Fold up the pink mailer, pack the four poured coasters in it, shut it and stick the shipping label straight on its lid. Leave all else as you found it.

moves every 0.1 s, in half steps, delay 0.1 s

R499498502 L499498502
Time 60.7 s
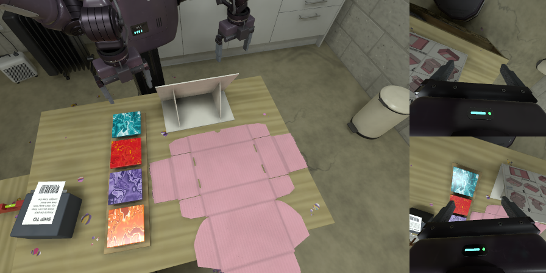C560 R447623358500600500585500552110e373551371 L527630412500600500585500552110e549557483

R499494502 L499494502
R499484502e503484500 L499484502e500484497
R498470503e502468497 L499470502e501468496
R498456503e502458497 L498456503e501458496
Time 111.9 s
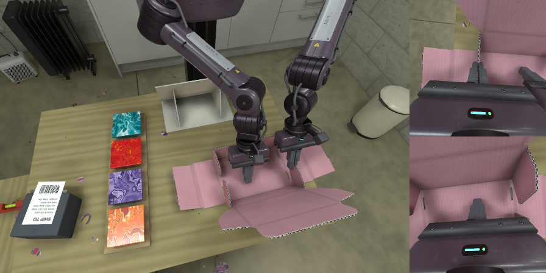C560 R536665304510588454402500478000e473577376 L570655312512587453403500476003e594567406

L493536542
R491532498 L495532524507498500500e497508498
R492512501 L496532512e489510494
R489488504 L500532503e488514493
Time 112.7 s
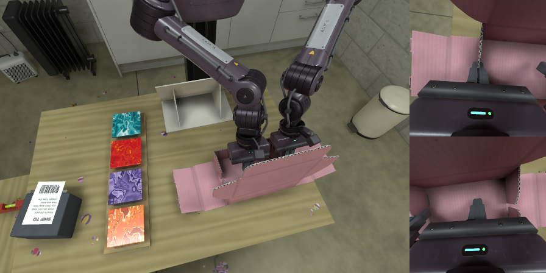C560 R535655305510589455402500478000e467568375 L569664317511589456403500475003e594570406

R431442475500500490500
R404472464500500487500
R392488460500500487500
R393494462500500487500
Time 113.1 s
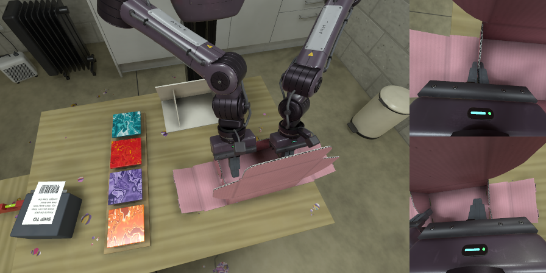C560 R517644299516587454403506479000e445563373 L569664316511589456403500475002e594570406

R395494463498498486500e402500513
R393494462498498486500e411502518
R392496463500500487500e421508521
R395502466500500487500e430512522
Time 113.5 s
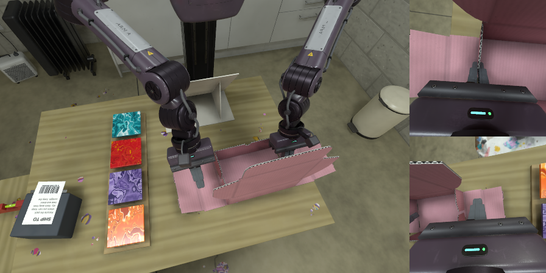C560 R493643291525585453404516478000e425564377 L569664316512589456403500475002e594570406

R406526468498498486500
R425558473498498486500
R462590484499500492500
R496600495499500494500
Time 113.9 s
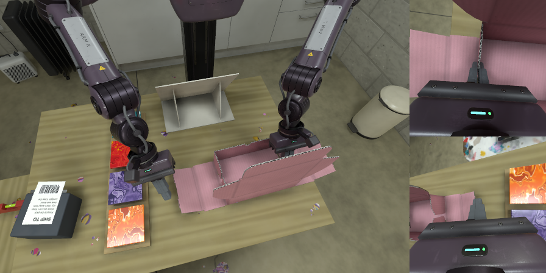C560 R474651285534581452406526477000e416572380 L569664316512589456403500475002e594570406

R512566501
hold
hold
R502500501
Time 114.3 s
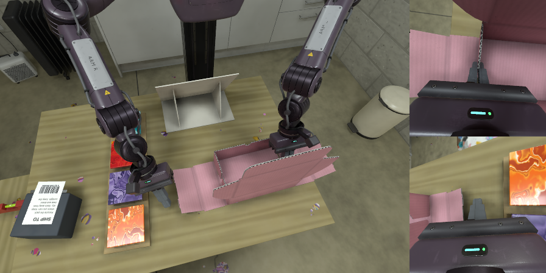C560 R475663285536580452407527476000e417576379 L569664316512589456403500475002e594570406

hold
hold
R503502500
R504502498
hold
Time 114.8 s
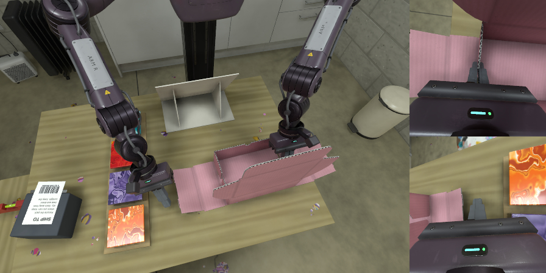C560 R475663285536580452407527477000e418576379 L569664316512589456403500475002e594570406

hold
hold
R516502492
R531504489501498498500
R544502498504498485500
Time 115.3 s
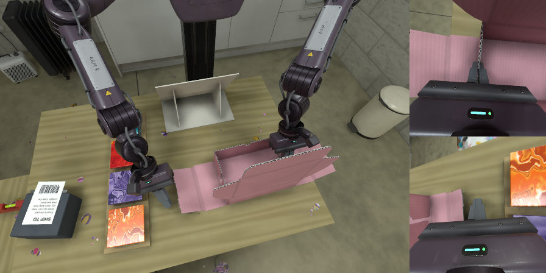C560 R477663284536580453407528476000e421577378 L569664316512589456403500475002e594570406

R550498510506500472500
R549496515510500467500
R561496519509496464500
R561500516509498464500
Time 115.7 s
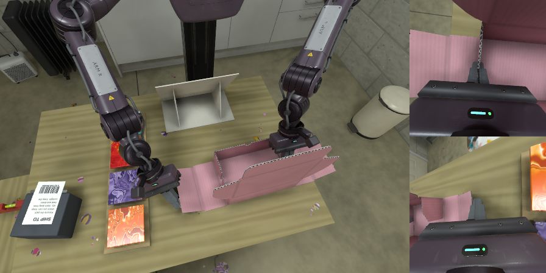C560 R484662285549575456413544478000e420581379 L570664316512589456403500475002e594570406

R563506520510496467540
R552492517507496485540
R537460508499500502540
R540444510496500509540
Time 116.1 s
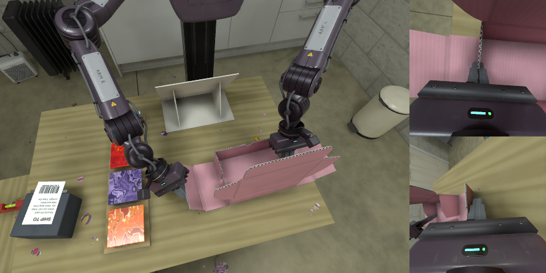C560 R494661287564566461424562480000e420585379 L570665316512589456403500474003e594570406

R543454516496498515540e517462488
R551468516495498516500e527466485
R551478516496500515500
R547486514499500512500
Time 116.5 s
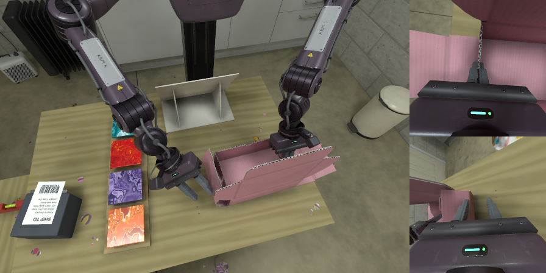C560 R504649290557570458418554478044e422576377 L570665316512589456403500474002e594570406

R545492514500498507500
R543496513
R543498513499500502500 L499520504
R543496513 L499514504506502502500
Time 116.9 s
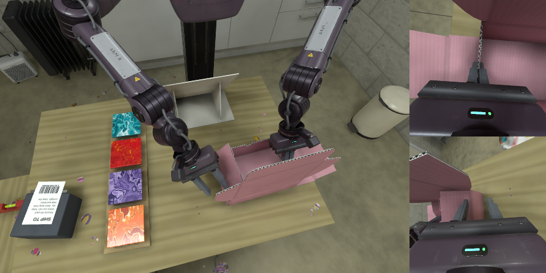C560 R513648292554573458416550478043e427575376 L570665316512589456403500474002e594570406

R546498515500498503500 L498506506509502502500
R531506509498498509500 L496496505509502504500
R517510508496498515500 L495490506508502503500
R505512506495500519500 L494490505
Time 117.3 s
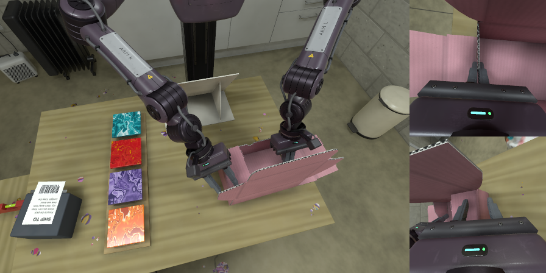C560 R519647293552574457415547478044e431575375 L570664316512591460403501474003e593570405

R501512506494500521500
R501514506494500521500 L493494502499502502500
R501518506494500521500
R500520503496500522500 L494498501
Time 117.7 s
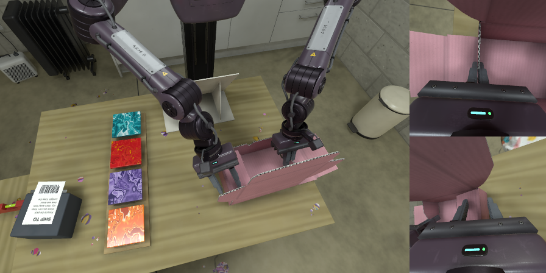C560 R520650294541579454409534476045e437572373 L570663317511592463404501474003e592569405

R497520500495500524500
R498522503491500528500
R498528503490500533497
R492534501493500530509
